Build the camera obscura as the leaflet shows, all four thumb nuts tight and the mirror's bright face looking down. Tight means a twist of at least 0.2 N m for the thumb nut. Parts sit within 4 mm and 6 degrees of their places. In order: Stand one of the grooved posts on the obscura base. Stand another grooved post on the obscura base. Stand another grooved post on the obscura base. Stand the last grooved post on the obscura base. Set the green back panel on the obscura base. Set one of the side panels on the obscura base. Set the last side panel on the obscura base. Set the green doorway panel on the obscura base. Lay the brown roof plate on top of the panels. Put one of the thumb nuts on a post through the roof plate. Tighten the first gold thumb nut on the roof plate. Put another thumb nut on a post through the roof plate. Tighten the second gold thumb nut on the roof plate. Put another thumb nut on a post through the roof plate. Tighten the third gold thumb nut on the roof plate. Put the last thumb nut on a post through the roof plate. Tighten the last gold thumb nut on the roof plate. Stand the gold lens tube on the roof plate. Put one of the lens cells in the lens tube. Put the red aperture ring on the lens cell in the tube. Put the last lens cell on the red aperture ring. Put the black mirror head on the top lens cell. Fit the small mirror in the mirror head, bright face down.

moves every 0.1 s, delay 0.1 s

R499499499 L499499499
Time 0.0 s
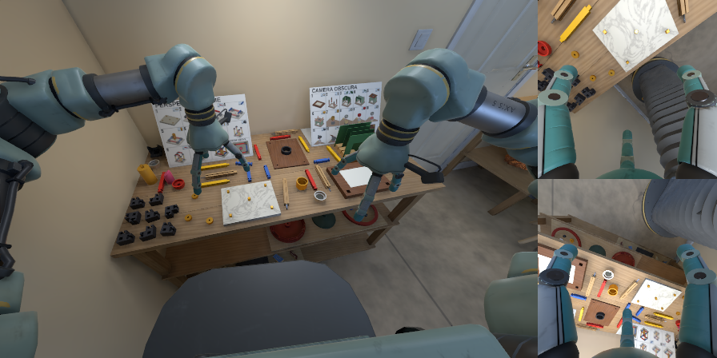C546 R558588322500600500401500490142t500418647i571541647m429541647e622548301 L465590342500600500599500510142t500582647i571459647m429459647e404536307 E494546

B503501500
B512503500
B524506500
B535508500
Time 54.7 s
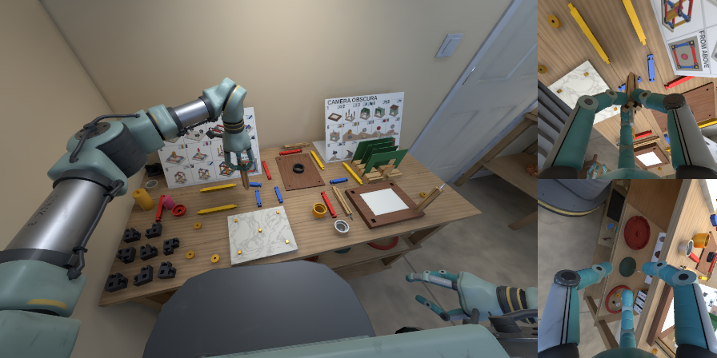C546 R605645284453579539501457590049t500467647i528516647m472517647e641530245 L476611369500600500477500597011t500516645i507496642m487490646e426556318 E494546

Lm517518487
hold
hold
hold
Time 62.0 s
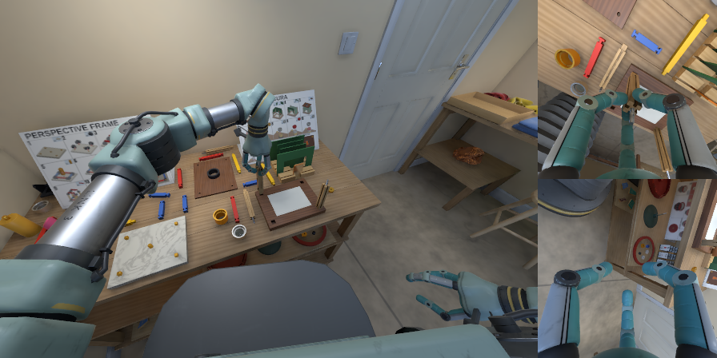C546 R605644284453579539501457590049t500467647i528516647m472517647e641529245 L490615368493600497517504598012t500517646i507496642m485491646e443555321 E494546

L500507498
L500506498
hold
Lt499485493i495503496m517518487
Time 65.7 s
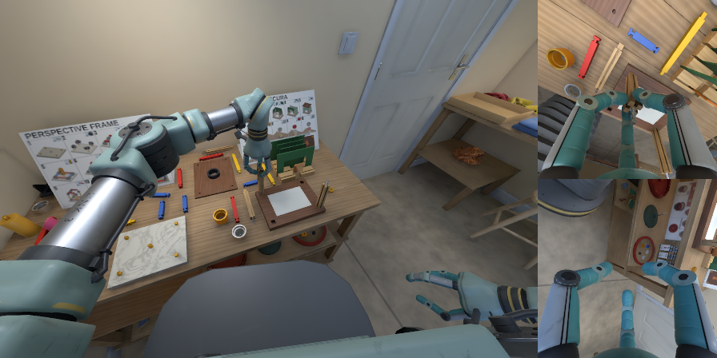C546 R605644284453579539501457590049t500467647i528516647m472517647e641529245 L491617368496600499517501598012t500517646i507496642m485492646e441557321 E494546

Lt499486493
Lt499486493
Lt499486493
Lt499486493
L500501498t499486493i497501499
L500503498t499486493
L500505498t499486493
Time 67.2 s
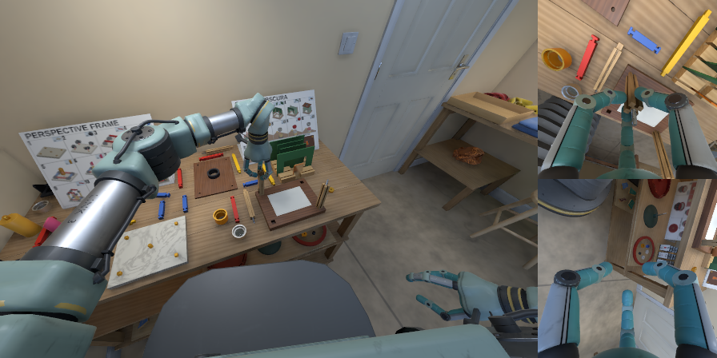C546 R605644284453579539501457590049t500467647i528516647m472517647e641529245 L491620368496600500517501598019t500521647i510495642m483489646e441559321 E494546

Li515492503
Li509495502
hold
hold
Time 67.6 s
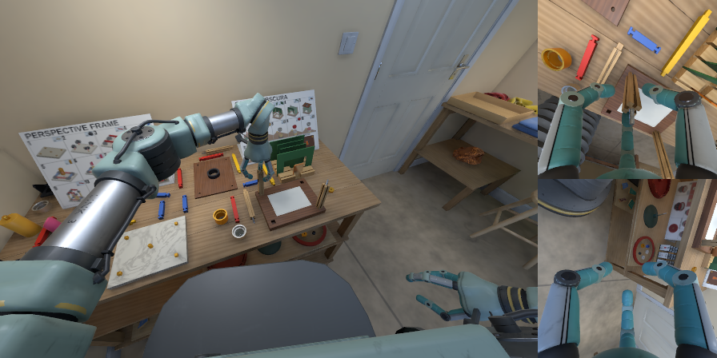C546 R605644284453579539501457590049t500467647i528516647m472517647e641529245 L491620368496600500517501598047t500533646i526485646m472484646e441559321 E494546

L499497499i501499500
L499491499i501499500
L499482498
L500471498
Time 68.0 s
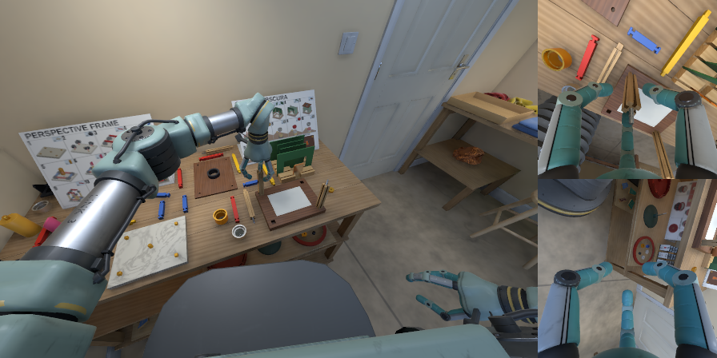C546 R605644284453579539501457590049t500467647i528516647m472517647e641529245 L491619368496600500517501598049t500533646i528484646m472484646e441559321 E494546

L498462498500500499500
L492458498500499498500
L483458499498497496500t500496500i497502500m503502500e486481497
L474458501495492490500t500495499i495503499m505503499
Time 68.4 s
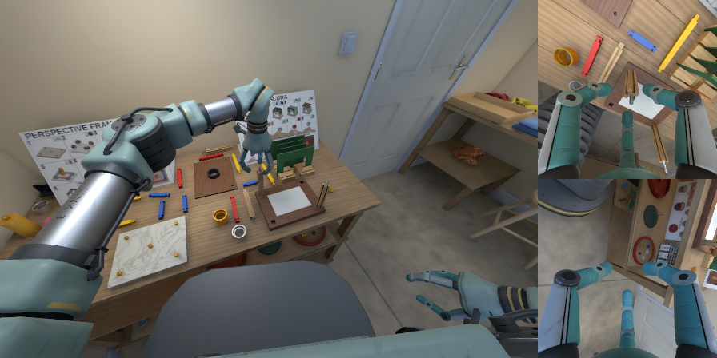C546 R605644284453579539501457590049t500467647i528516647m472517647e641529245 L491609368496600500517501599049t500533646i528484646m472484646e440552320 E494546

L467459502492486484500t500497500i498501500m502501500
L466462504488480478500t500495499i494504498m506504498
L469468504485477475500t500489497i486508495m514508495
L475475505481475474500t500498500i497502500m503502500
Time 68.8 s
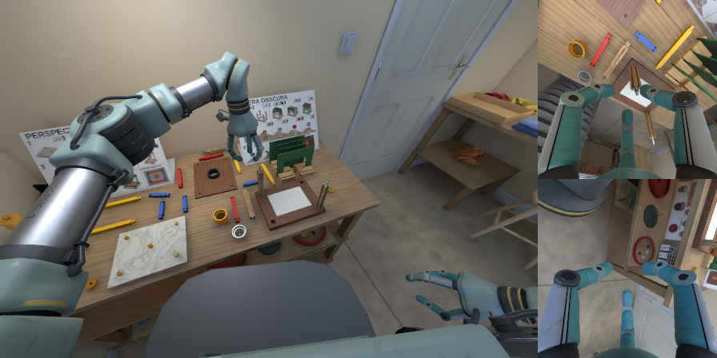C546 R605644284453579539501457590049t500467647i528516647m472517647e641529245 L482597369511599493505506600040t500528646i525486646m476486646e431548319 E494546

L481481504479475474500t500504501i505497502m495497502
L487486503477474476500t500507502
L491490501475474479500
L498495498473474483500
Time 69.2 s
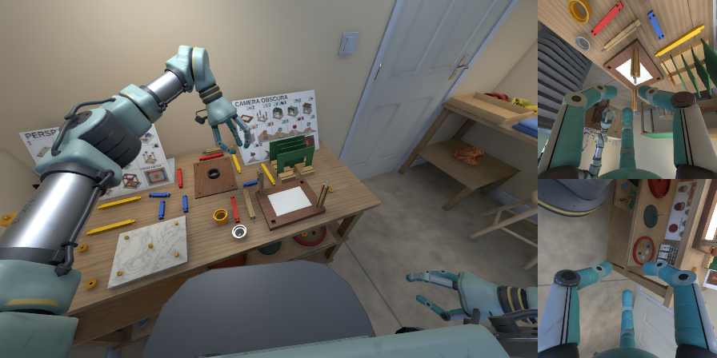C546 R605644284453579539501457590049t500467647i528516647m472517647e641530245 L477590370539590481485526595035t500526646i522488646m478488646e425551318 E494546

L505500494472473486500
L513504490471473492500
L518509485471472499500
L523513480473472507500
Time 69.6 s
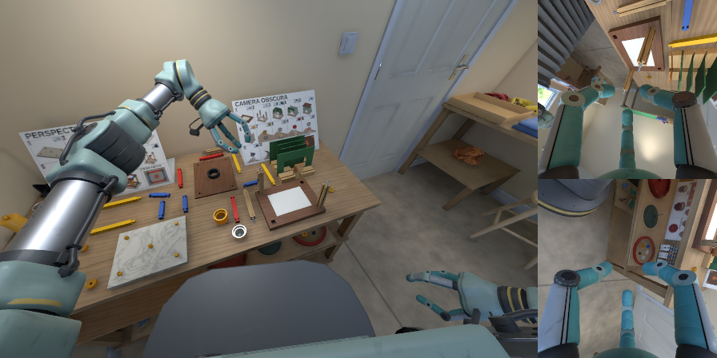C546 R605645284453579539501457590049t500467647i528516647m472517647e641529245 L478588369564571471465560571042t500529646i525486646m475486646e424557318 E494546

L527518475476471514500
L528522471480471520500
L528526469484471525500e496529495
L526529469489472528500
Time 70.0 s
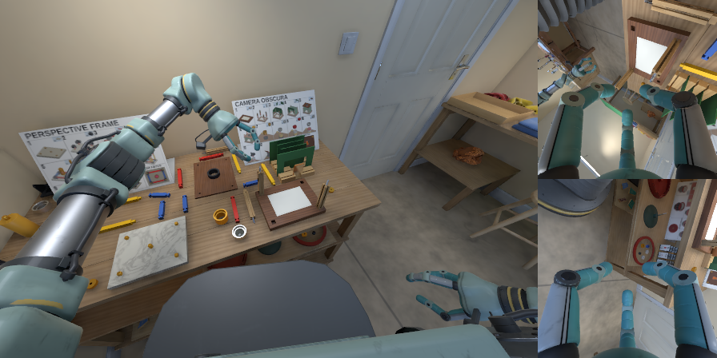C546 R605644284453579539501457590049t500467647i528516647m472517647e641529245 L487594363565571472439570537042t500529646i525486646m475486646e420568316 E494546

L525532469492473531500
L522534471496473532500
L519538472499474532500
L512544473503474532500
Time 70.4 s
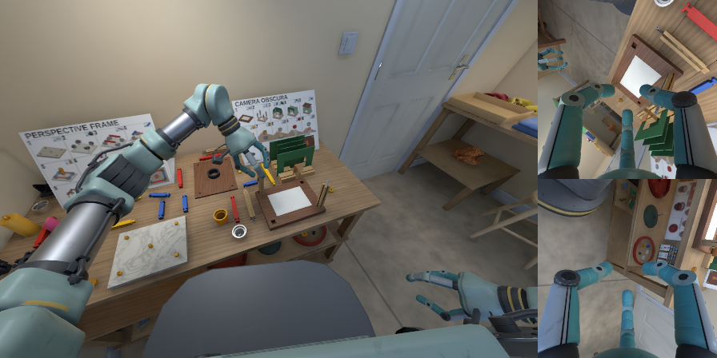C546 R605644284453579539501457590049t500467647i528516647m472517647e641529245 L494603355549585480415551511042t500529646i525486646m475486646e421574316 E494546

L505550474505475531500
L495553479506478528500
L487553485506482523500
L479550493505487516500
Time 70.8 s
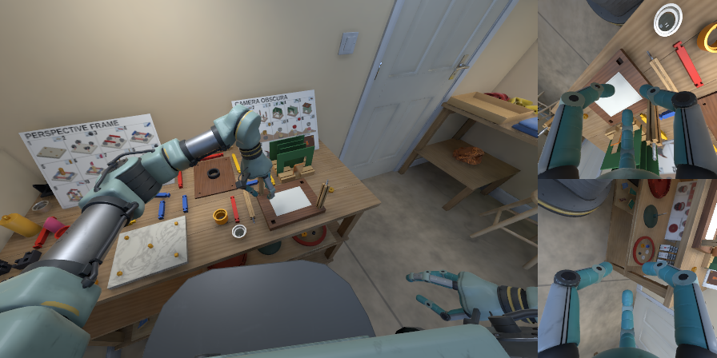C546 R605644284453579539501457590049t500467647i528516647m472517647e641529245 L497618347520598492403518485042t500529646i525486646m475486646e426576317 E494546

L476544498504491511500
L477534502e492512495
L481524502e492508496
L487514502501499501500
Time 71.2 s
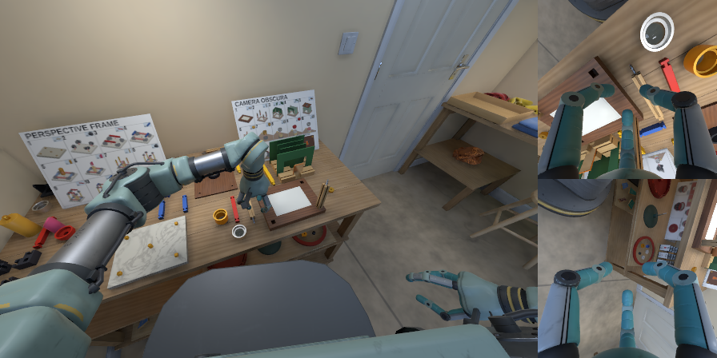C546 R605644284453579539501457590049t500467647i528516647m472517647e641529245 L489636345501600499404501471042t500529646i525486646m475486646e425582315 E494546

L493508501
L496503500
hold
hold
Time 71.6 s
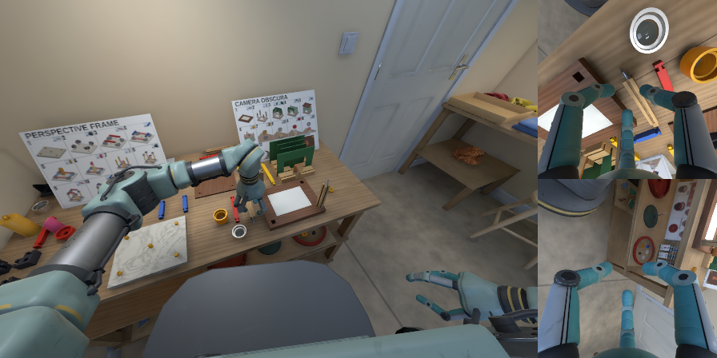C546 R605644284453579539501457590049t500467647i528516647m472517647e641529245 L486640346500600500405500470042t500529646i525486646m475486646e423583314 E494546

L499499499
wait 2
L500507500
L501515500
L501523500
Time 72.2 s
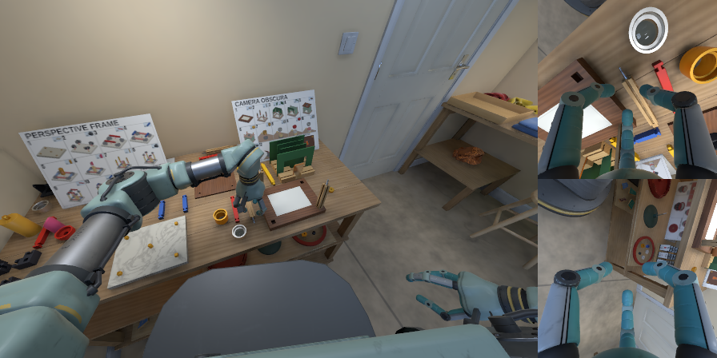C546 R605644284453579539501457590049t500467647i528516647m472517647e641529245 L486641346500600500405500470042t500529646i525486646m475486646e423583314 E494546

L500525500
L499522499
L499517498
L500510498
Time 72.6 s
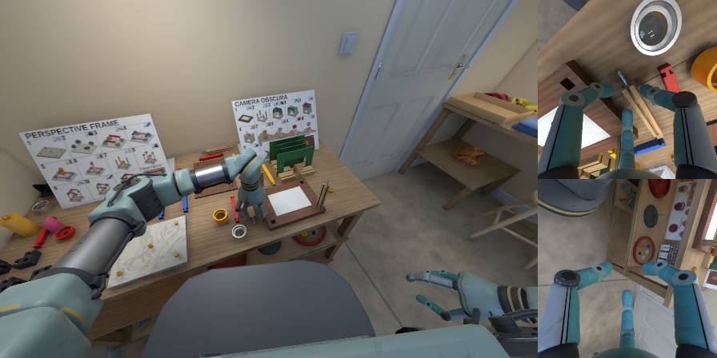C546 R605644284453579539501457590049t500467647i528516647m472517647e641529245 L486649346500600500405500470042t500529646i525486646m475486646e424588313 E494546

hold
L500501499
hold
L499499499t500496500i497502500m503502500
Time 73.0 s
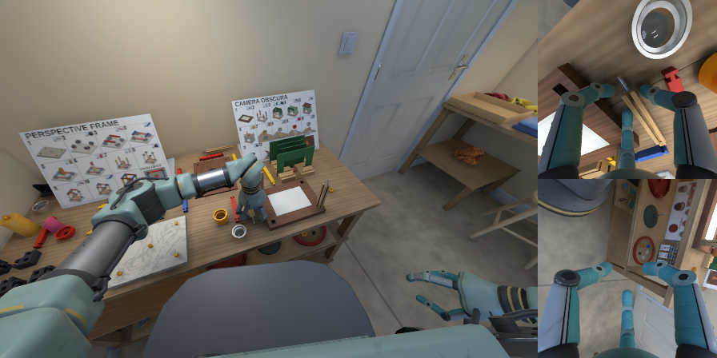C546 R605644284453579539501457590049t500467647i528516647m472517647e641529245 L487652346500600500405500470042t500529646i525486646m475486646e425590312 E494546

Lt500489500i490506500m510505500
Lt500489500m510505500
Lt500498499i497502499m503502499
Lt500499498i498501498m502502498
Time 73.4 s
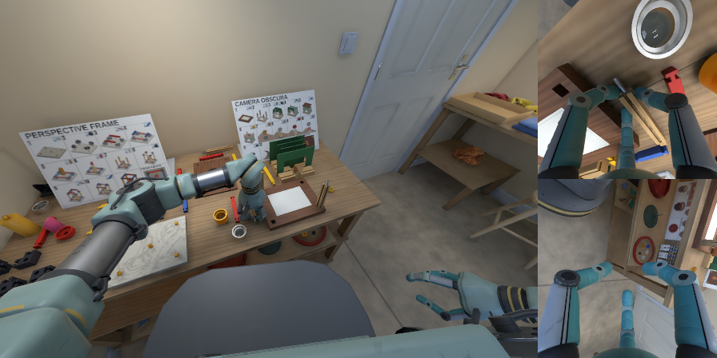C546 R605644284453579539501457590049t500467647i528516647m472517647e641529245 L487652346500600500405500470026t500520647i518490647m482488647e425590312 E494546

Lt500495498i496503498m504504498
hold
Lm503503500
L499496499
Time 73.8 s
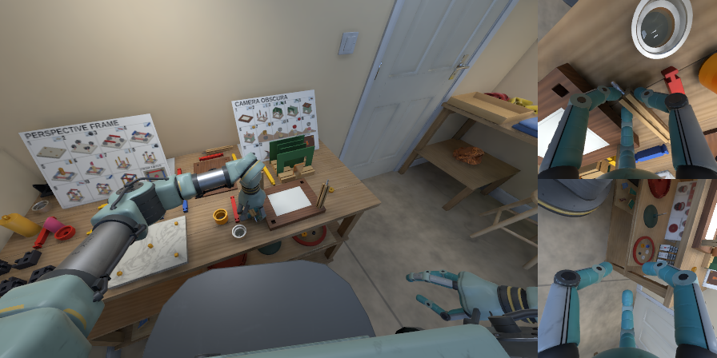C546 R605644284453579539501457590049t500467647i528516647m472517647e641529245 L487652346500600500405500470023t500520646i517490646m483490646e425590312 E494546

L499482501m502503499
L499466504
L497453509
L495449512
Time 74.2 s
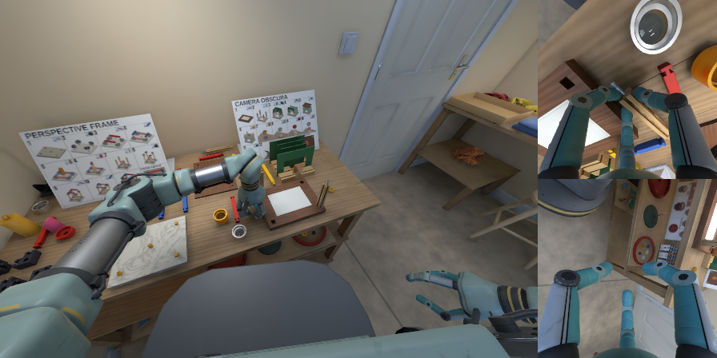C546 R605644284453579539501457590049t500467647i528516647m472517647e641529245 L486646347500600500405500470023t500520646i516490646m483490646e424588313 E494546

L492451519
L491455525
L490460531
L489465535
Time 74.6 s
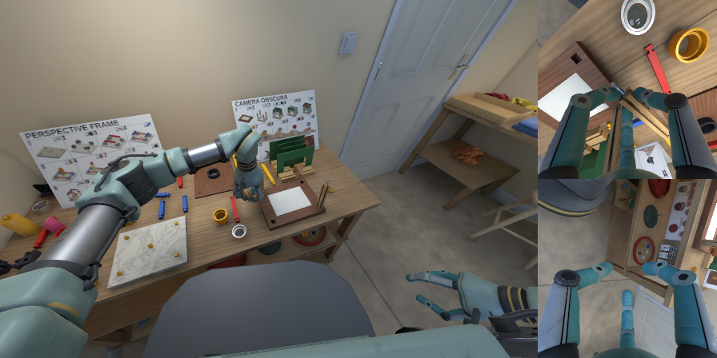C546 R605644284453579539501457590049t500467647i528516647m472517647e641529245 L484631353500600500405500470022t500520646i516490646m484490646e424577316 E494546

L488470539
L486475543
L484481546
L484487546
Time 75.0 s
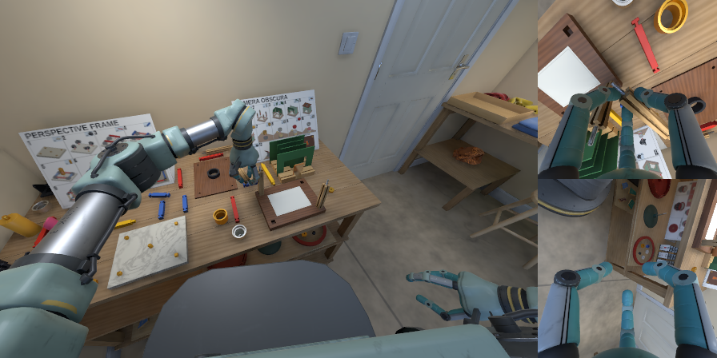C546 R605644284453579539501457590049t500467647i528516647m472517647e641529245 L481622365500600499405500470022t500520646i516490646m484490646e428567318 E494546

L488488533i499503500m501503499
L492487518
L496489505
hold
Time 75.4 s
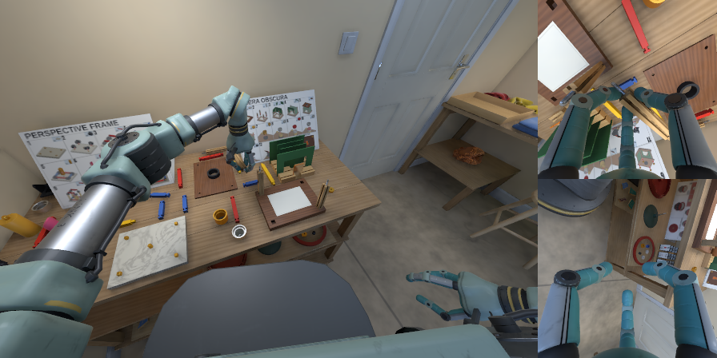C546 R605644284453579539501457590049t500467647i528516647m472517647e641529245 L477618377500600499405500470023t500520646i516491646m483490646e435562320 E494546

L499497498
hold
hold
hold
L499496499t500494498i498504498m503504498
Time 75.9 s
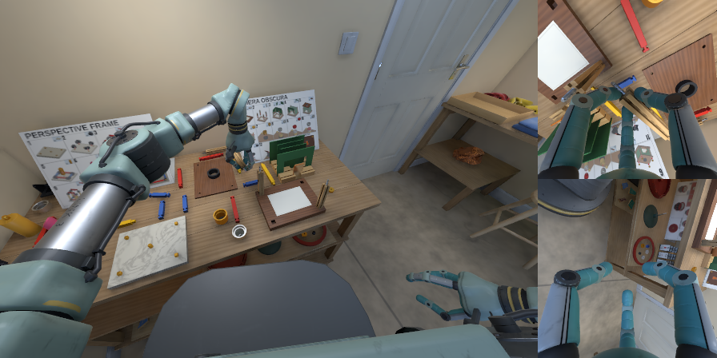C546 R605644284453579539501457590049t500467647i528516647m472517647e641529245 L477617377500600500405500470022t500520646i516491646m483490646e435561320 E494546

L499494499t500490496i492508495m508508495
L499491499t500485494i487511492m514511492
L499491498t500485493i487510492
L499490498m511510493
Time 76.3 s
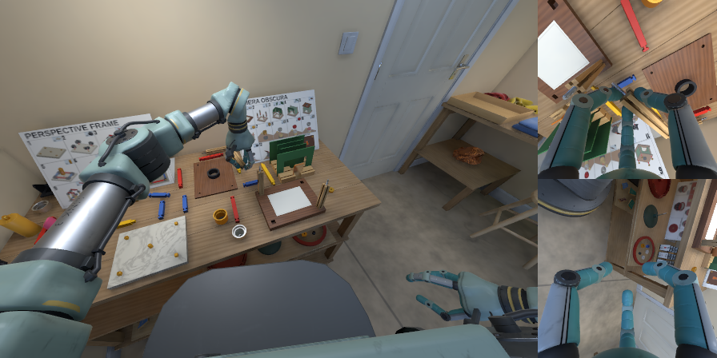C546 R605644284453579539501457590049t500467647i528516647m472517647e641529245 L477616377500600500405500470020t500520647i515492645m485491645e435560320 E494546

L499490498t500484492i490510494m509510494
L499490498i491510494
L498491498
L498491499
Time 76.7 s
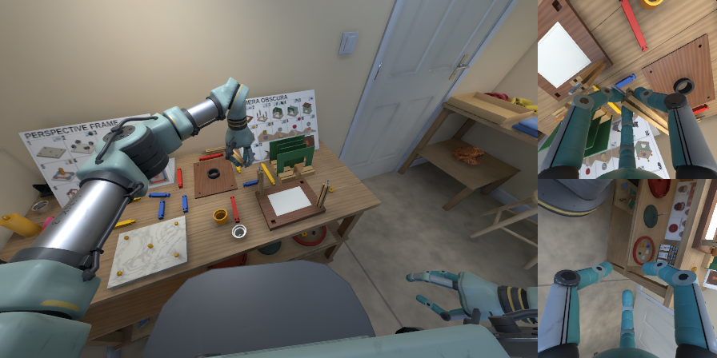C546 R605644284453579539501457590049t500467647i528516647m472517647e641529245 L477613377500600500405500470017t500520647i513492644m487492645e435558320 E494546

L498491499
L499491499i492511494m508511494
L499492498
L500493498
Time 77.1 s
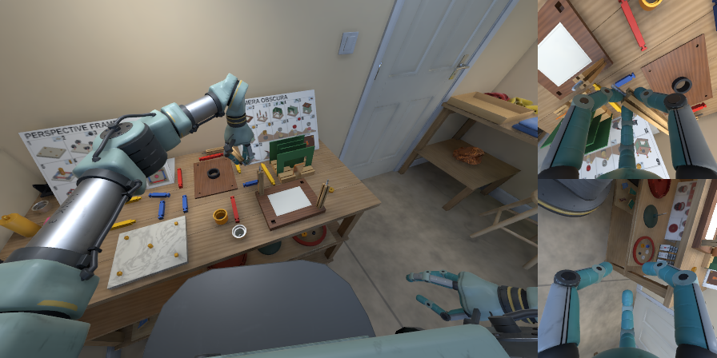C546 R605644284453579539501457590049t500467647i528516647m472517647e641529245 L477611377500600500405500470017t500520647i513492644m487492645e435557320 E494546

L500494498t500483492m507511495
hold
Lt500482491i493511495
hold
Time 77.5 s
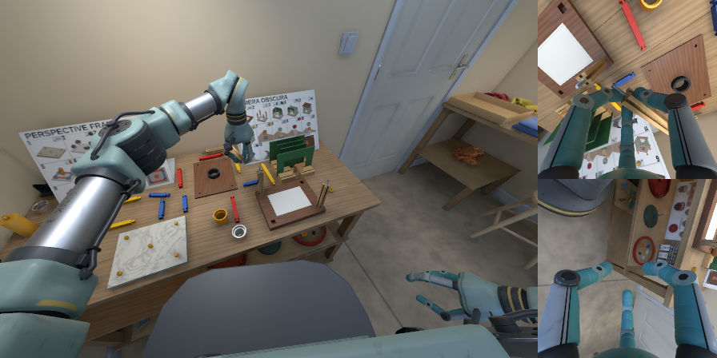C546 R605644284453579539501457590049t500467647i528516647m472517647e641529245 L477609377500600500405500470017t500520647i513492644m487492645e435556320 E494546

hold
B498499504
B493495515
Lt500481491i494512495m506511495 B485489531
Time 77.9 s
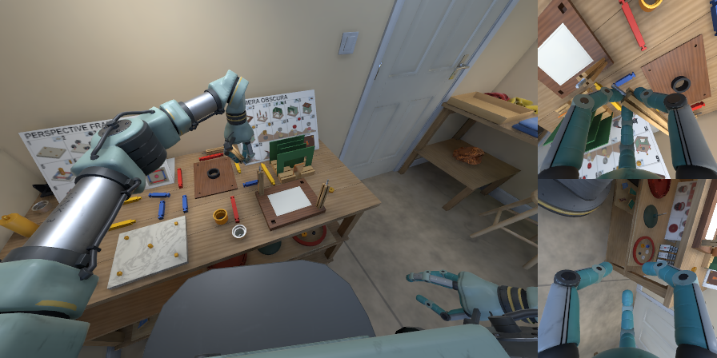C546 R605644284453579539501457590049t500467647i528516647m472517647e641529245 L477609377500600500405500470017t500519647i513492645m487492645e435556320 E494546

B478483547
B471478560
B467474569
Lt500482491m505511495 B465472575
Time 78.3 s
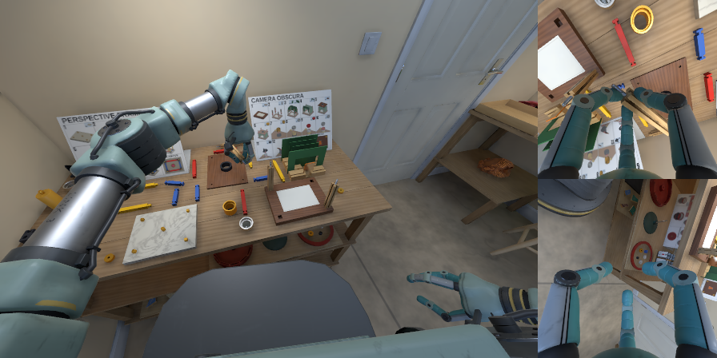C547 R605644283453579539501457590049t500467647i528516647m472517647e642529244 L478609377500600500405500470017t500519647i513492645m487492645e436555319 E494546

B466472575
B468474571
Lm504512496 B472477562
B477482549
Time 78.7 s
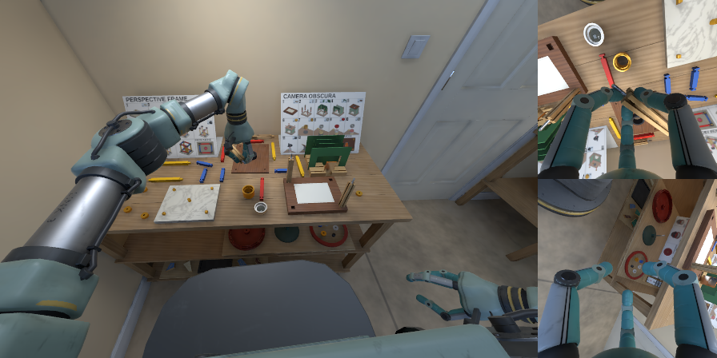C546 R605644284453579539501457590049t500467647i528516647m472517647e641529246 L477609378500600500405500470017t500519647i513493645m487492645e435556321 E494546

B484488534
B491494517
hold
hold
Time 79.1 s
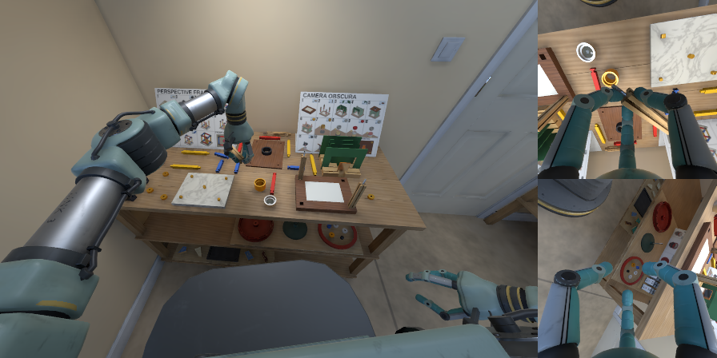C546 R604644284453579539501457590049t500467647i528516647m472517647e640529246 L477609378500600500405500470017t500520647i513493645m486492645e434556321 E494546

hold
hold
L500497497
hold
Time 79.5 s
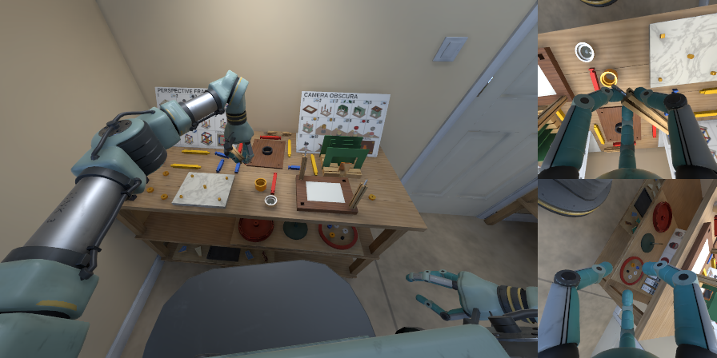C547 R605644284453579539501457590049t500467647i528516647m472517647e641529245 L477609377500600500405500470017t500520647i513493645m486492645e435556320 E494546

hold
hold
L506494494499496497500
L516490487497492493500
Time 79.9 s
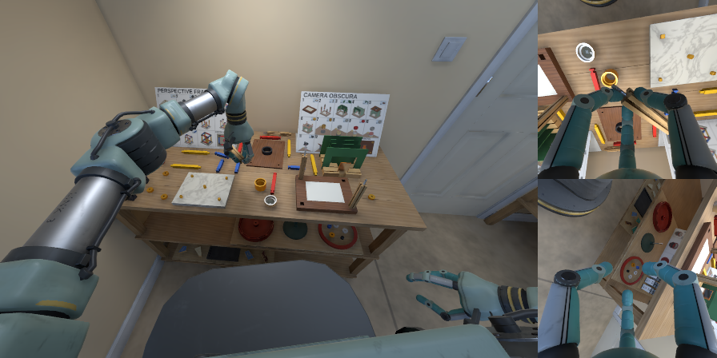C546 R605644284453579539501457590049t500467647i528516647m472517647e641529245 L477609377500600500405500470017t500520647i513493645m486492645e435556320 E494546

L531487478495486486500
L542487472493482479500
L549490472491480474500
L550492474488481470500t500481490m506512495
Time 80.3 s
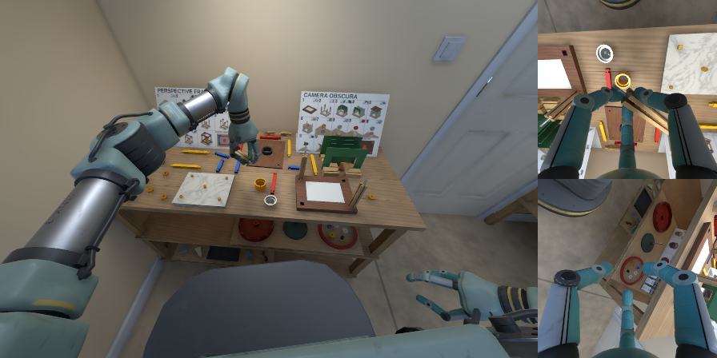C546 R605644284453579539501457590049t500467647i528516647m472517647e641529245 L483606373509600497408507461017t500520647i513493645m486492645e434558320 E494546

L548496479486484468500t500479488i492514493m508514492
L545498483484486467500t500477487i490515491m510515491
L541500486483488467500i489515491m511516491
L538500488482489468500t500478488
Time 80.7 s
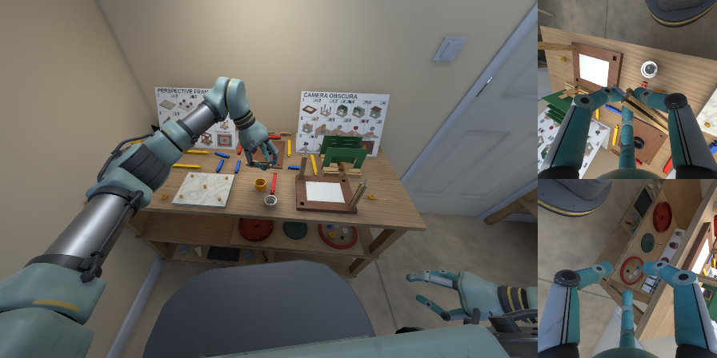C546 R605644284453579539501457590049t500467647i528516647m472517647e641529245 L503604365546588488427530439017t500519646i513493644m487492645e432571319 E494546

L536501490482489468500
L534502492481489469500
L533503493480489469500
L532504494480489469500i491515492m510516491
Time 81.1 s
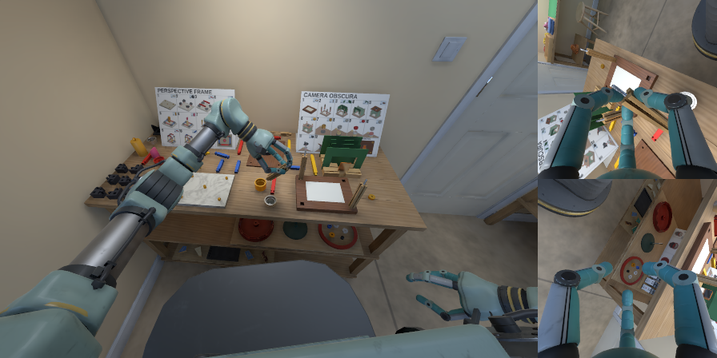C546 R605644284453579539501457590049t500467647i528516647m472517647e641529245 L516604361575563480448538424017t500519646i512493644m487492645e436587315 E494546

L531505493480489469500
L530507491480489470500
L526512490483490475500e529548471
L520517490487491481500t500479489i493514494m508515493e526541472
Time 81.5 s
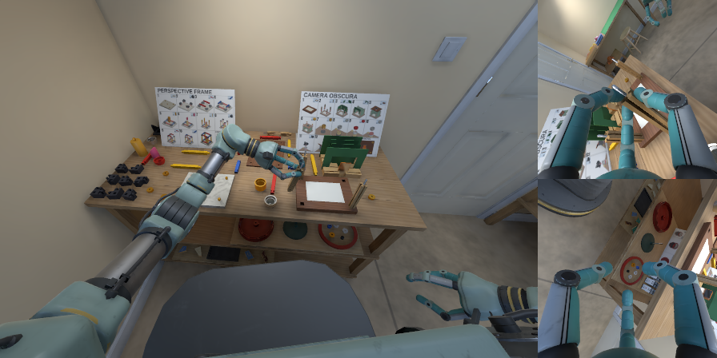C546 R605644284453579539501457590049t500467647i528516647m472517647e641529245 L527605359593529480470533410017t500519646i512493644m487492645e443603308 E494546

L512518492492494488500t500483491i496510496m504511495e518527480
L505514495
L501509497
L499506498t500481490
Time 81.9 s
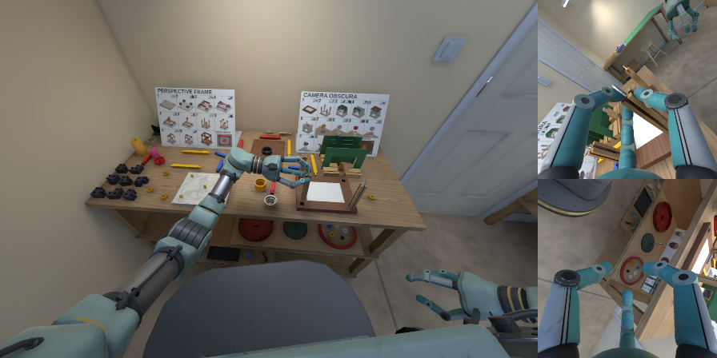C546 R605644284453579539501457590049t500467647i528516647m472517647e641529245 L532610358598511485482526405017t500520646i513493645m486492645e450614301 E494546

hold
hold
L499499499t500482491
hold
